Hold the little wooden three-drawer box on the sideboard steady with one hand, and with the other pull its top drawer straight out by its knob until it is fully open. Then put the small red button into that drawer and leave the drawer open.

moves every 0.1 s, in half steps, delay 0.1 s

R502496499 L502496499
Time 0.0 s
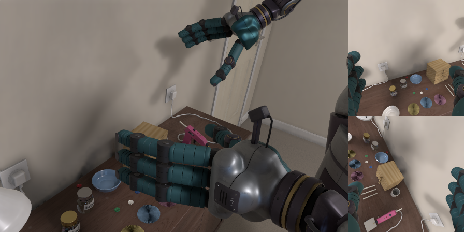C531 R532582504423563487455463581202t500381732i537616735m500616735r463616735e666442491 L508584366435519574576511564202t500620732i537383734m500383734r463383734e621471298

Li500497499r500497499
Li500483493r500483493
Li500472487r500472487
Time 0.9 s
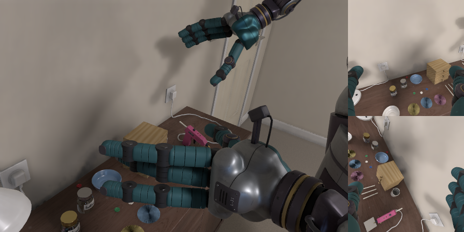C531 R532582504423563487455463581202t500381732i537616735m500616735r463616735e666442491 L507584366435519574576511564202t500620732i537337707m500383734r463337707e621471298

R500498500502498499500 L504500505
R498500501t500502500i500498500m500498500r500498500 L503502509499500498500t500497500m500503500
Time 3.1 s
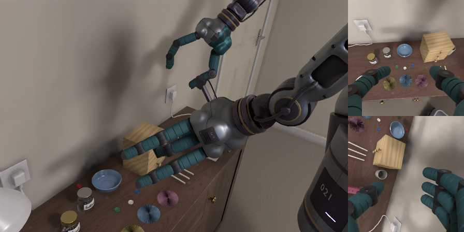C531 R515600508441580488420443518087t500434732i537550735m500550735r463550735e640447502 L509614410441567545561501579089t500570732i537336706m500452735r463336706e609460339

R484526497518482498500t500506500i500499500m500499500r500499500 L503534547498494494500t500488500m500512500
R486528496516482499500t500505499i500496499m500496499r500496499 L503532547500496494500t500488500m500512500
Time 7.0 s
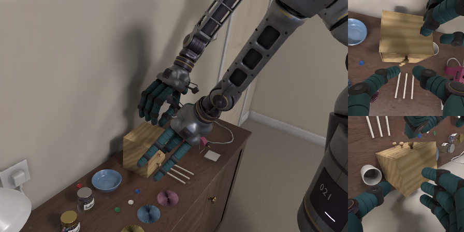C531 R494653502461582458444443440070t500449731i537548734m500548734r463548734e592490530 L510658469460582541546479586028t500530732i537336706m500474735r463336706e583490391

R497530491 L484520514
R498526494 L485518511
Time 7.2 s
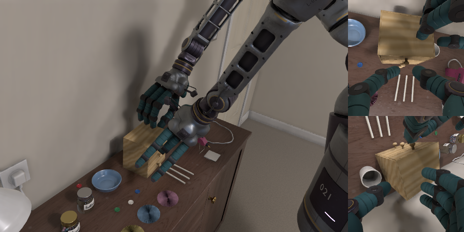C531 R493657501462582457444443440070t500449731i537548734m500548734r463548734e590493531 L508660471460582541546479586028t500530732i537336706m500474735r463336706e582492392

R501522496 L490516509
R503516497 L492510507
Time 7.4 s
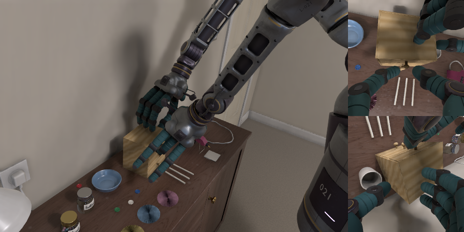C531 R492660500462582457444443440070t500449731i537548734m500548734r463548734e588496532 L506663472461582541546479586028t500530732i537336706m500474735r463336706e580495394

R503512497 L497508503
R506512498 L498504501
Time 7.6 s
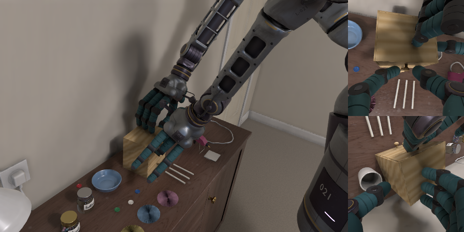C531 R492662500461581457445442440072t500449731i537549734m500549734r463549734e589498534 L505665473460582541546479586028t500530732i537336706m500474735r463336706e579498395

R503512497r500498500 L498502501
R503512497m500497500r500497500
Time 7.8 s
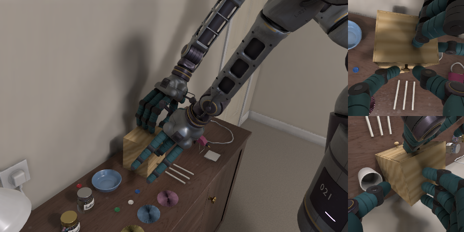C531 R492662501460581457445441441073t500449731i537550734m500550734r463550734e589499535 L505666474460582541546479586028t500530732i537336706m500474735r463336706e579498395

Ri500497500r500496500 L500496500
Ri500497501 Lt500498501m500503500
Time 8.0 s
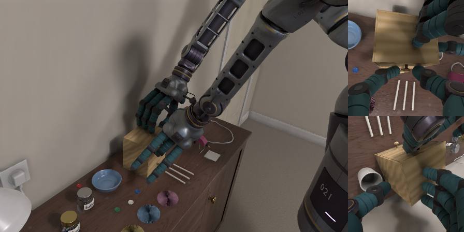C531 R492662501460580456446441441073t500449731i537550734m500550734r463550734e589499535 L505666474460582541546479586028t500530732i537336706m500474735r463336706e579498395

Rm500496501r500495501 Lt500496501m500505500
Ri500496501 Lt500496500m500505500
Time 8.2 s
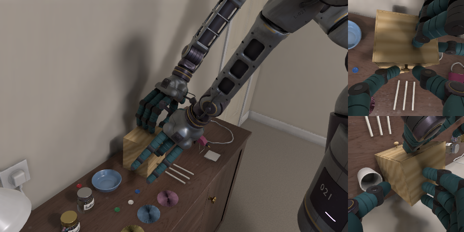C531 R492662501459580456446440441072t500449731i537550734m500550734r463550734e589499536 L505666474460582541546479586026t500529732i537336706m500475735r463336706e579498395

Ri500496500m500495500r500494500 Lt500494500m500505500
R503512495 Lt500494500m500505500
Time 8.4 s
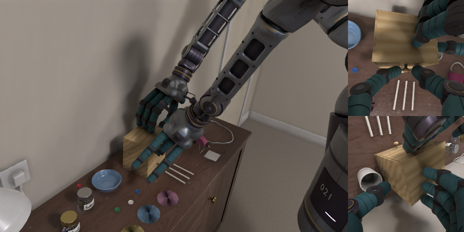C531 R492662501459580456446440441072t500449731i537549735m500550735r463550735e590499536 L505666474460582541546479586021t500527732i537336706m500478735r463336706e579498395

Lt500494500m500506500
Ri500496500m500495500r500494500 Lt500494500m500501500
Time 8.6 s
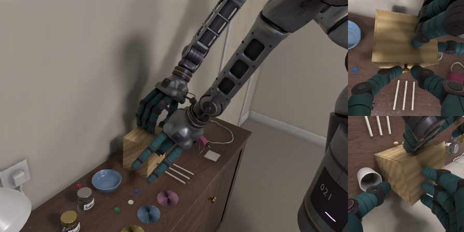C531 R492662501459580456446440441071t500449731i537549735m500549735r463549735e590499536 L505666474460582541546479586016t500525732i537336706m500480735r463336706e579498395

Lt500493499
Lt500496498i500501501m500507497r500501501
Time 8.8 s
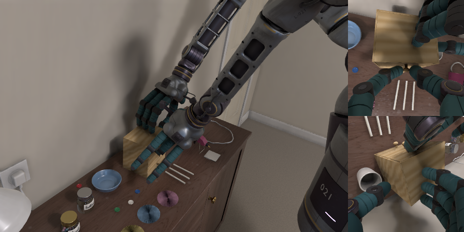C531 R492662501459580456446440441071t500449731i537548735m500549735r463549735e590499536 L505666474460582541546479586013t500522733i537336706m500481735r463336706e579498395

Rr500494499 L497498499t500493496i500508507m500515494r500508507
Rm500495499 Lt500488495i500510508m500522491r500510508
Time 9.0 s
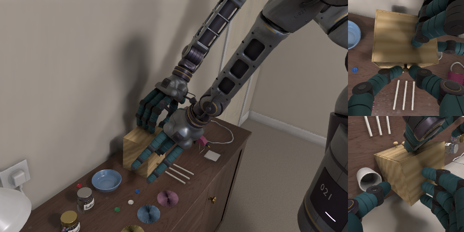C531 R492662501459580456446440441071t500449731i537548735m500548735r463549735e590499536 L505666474460582541546479586012t500521733i537336706m500480735r463336706e579498395

Lt500487495i500510508m500522491r500510508
Ri500497499 L503496497t500487495i500510508r500510508
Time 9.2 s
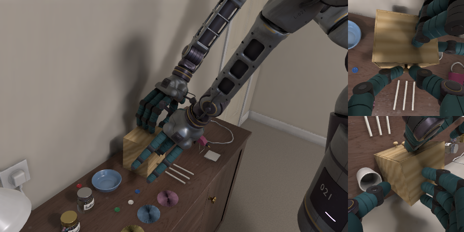C531 R492662500459580456446440441071t500449731i537548735m500548735r463548735e590499536 L505666474460582541546479586010t500521732i537342712m500482734r463342712e579499395

L510496492i500510507r500510507e506498513
L521496487i500511507r500511507e508494512
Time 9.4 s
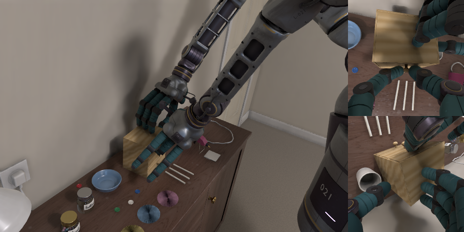C531 R492662500459580456446440441070t500449731i537547734m500548735r463548735e590499536 L505666473460582541546479586010t500521732i537349718m500483734r463349718e579498395

L530496484t500489496i500511507m500517493r500511507e508490506
Ri500497500r500494499 L537496479t500490496i500511506m500515494r500511506e509488501
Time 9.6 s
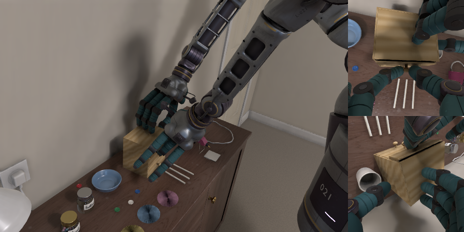C531 R492662500459580456446440441071t500449731i537548734m500548734r463548735e590499536 L507666473460582541546479586010t500521732i537355721m500483734r463355721e580497395

L542496475t500489496i500511506m500518493r500511506e508486499
L544496475t500487495i500511506m500520492r500511506
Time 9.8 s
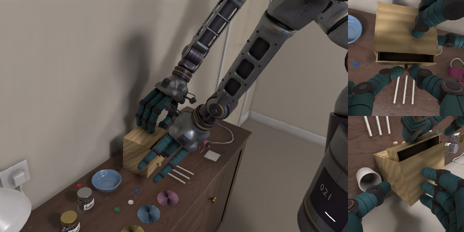C531 R492662500459580456446440441071t500449731i537548734m500548734r463548735e590499536 L510666471460582541546479586010t500521732i537362725m500483734r463362725e581496395

L543496477i500510505r500510505
L539496479
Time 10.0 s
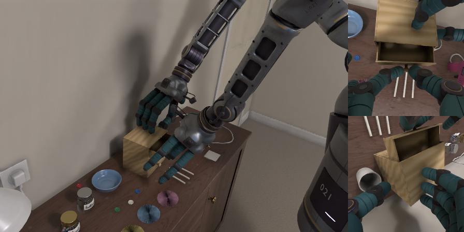C531 R492662500459580456446440441071t500449731i537548734m500548734r463548734e590499536 L515666468460582541546479586010t500521732i537369729m500483735r463369729e582494395

L534496482
L527496485
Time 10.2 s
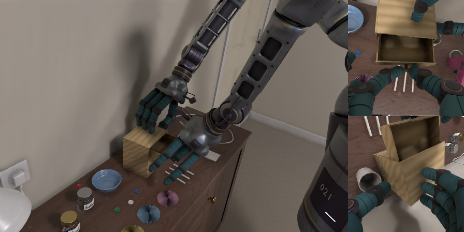C531 R492662500459580456446440441071t500449731i537548734m500548734r463548734e590499536 L519666466459581541546479586010t500521732i537374732m500483735r463374732e583492395

L520496489
L515496493
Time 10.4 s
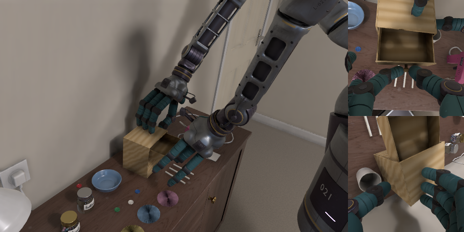C531 R492662500459580456446440441071t500449731i537548734m500548734r463548734e590499536 L523666464460582541546479586010t500521732i537375732m500483735r463375732e583491394

L509496495
hold
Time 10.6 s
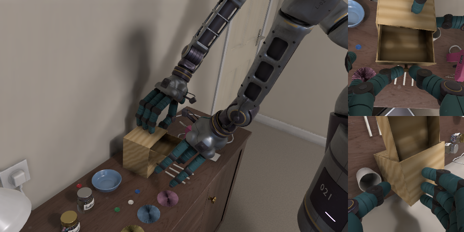C531 R492662500459580456446440441071t500449731i537548734m500548734r463548734e590499536 L524666464459582541546479586010t500521732i537375732m500483735r463375732e583491394

hold
R506510498 Lt500493497m500511496
R506508498 Lt500499500m500501500
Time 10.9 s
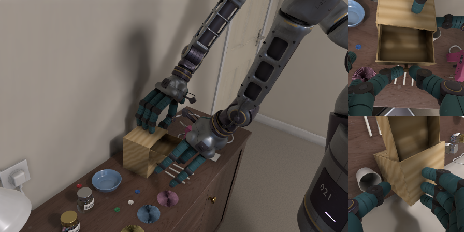C531 R492662500459580456446440441071t500449731i537548734m500548734r463548734e590499536 L524666464460582541546479586010t500521732i537375732m500483735r463375732e583490394

R506504498r500493500 Lt500501500m500499500
R506502498 Lt500502500m500499500
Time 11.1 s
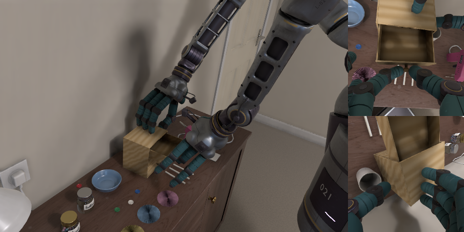C531 R492662500459580456446440441070t500449731i537548734m500548734r463548734e590499536 L524666463460582541546479586011t500522732i537375732m500482735r463375732e584490394

R506498498 L506492494t500502499m500498499
R506494500i500498500r500494499 L508486491t500503499m500497499
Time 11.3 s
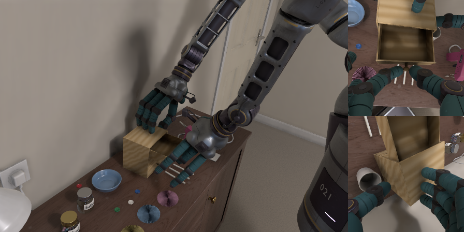C531 R492662500459580456446441441070t500449731i537547734m500547734r463548735e589498535 L524666463460582541546479586014t500523732i537375732m500481735r463375732e584490394

R509482501m500497500 L514476485t500508500i500484492m500491500r500484492
R509470501i500501500m500498500 L517468475500498500500i500475486r500475486
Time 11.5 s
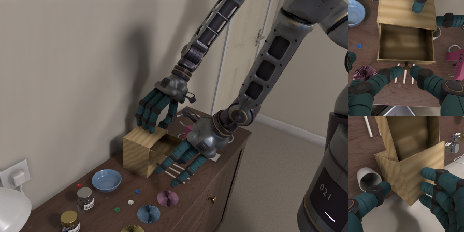C531 R492661501460581457445442440067t500449731i537545734m500545734r463545735e590496534 L525664462460582541546479586018t500525732i537375732m500479734r463375732e585488392

R505454503504500499500i500502500m500502500r500501500 L518458458498496501500i500471481m500494500r500471481
R503446503506498498500m500504500r500505500 L517454442498496501500i500479485r500479485
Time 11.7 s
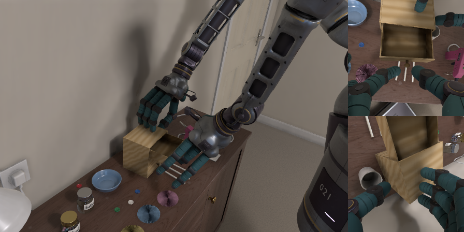C531 R493658501461582458445442440066t500449731i537546734m500544734r463542734e591493532 L526660459459582541545479587029t500530732i537356722m500473735r463356722e587483390

R503448503506498498500i500502500 L511454427496494501500i500486489r500486489
R501458502 L505458412496490499500i500492494r500492494e529458467
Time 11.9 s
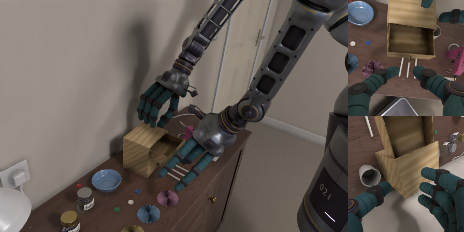C531 R493653502461582459445443439068t500449731i537547734m500546734r463544734e591490530 L528657454458582539544480588031t500531732i537345714m500472735r463345714e589481388

R501470502504500499500 L501460407494488500500i500496496r500496496
R500478500504500499500 L497464402492486501500i500498498r500498498
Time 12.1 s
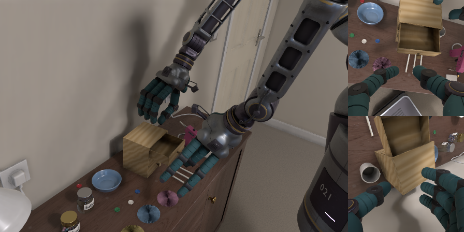C531 R493648502461583460445444438070t500449731i537548734m500548734r463547734e593485527 L528651442456582536540482590032t500531732i537337707m500471735r463337707e594473381

L491468398492484503500i500499499r500499499
L487472397492484503500i500494494r500494494
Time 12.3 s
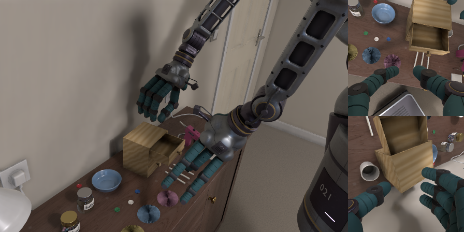C531 R492647502461584461444446437070t500449731i537548734m500548734r463547734e593484526 L527648432454583532536484592032t500531732i537340711m500471735r463340711e597469378

R501496497 L485476398491482503500i500494494r500494494
L483476398491482503500e525478506
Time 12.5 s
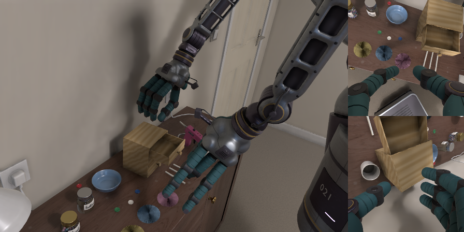C531 R492647502462584461444446437070t500449731i537548734m500548734r463547734e593484526 L526645421451583527530487594032t500531732i537339710m500471735r463339710e600467374

L482474401491482503500i500497497r500497497e524482509
L481476405491482503500i500496496r500496496e520486508
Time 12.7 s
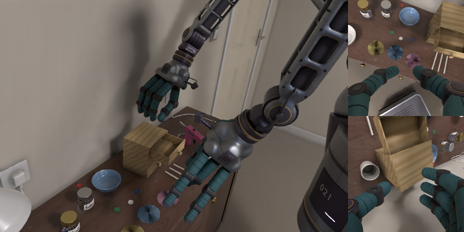C531 R492647502462584461444446437070t500449731i537548734m500548734r463547734e593484525 L524643413450583523526489596032t500531732i537340710m500471735r463340710e601465374

L483480417491484503500i500496496r500496496
L486484433492488503500i500496496r500496496
